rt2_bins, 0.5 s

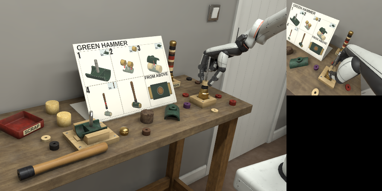R 587 13 110, -7 33 -94, 95 32 5, 9, tips 22 45 176, 23 87 178, 9 64 89, -14 61 79, -31 60 72. Base. Camera -366 848 561, 80 -44 -41, -45 -89 7

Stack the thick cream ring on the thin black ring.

0 128 128 125 128 128 128 255 128 126 129 128 130 129 128 128 128 128 128 128 128 128 128 128 128 128
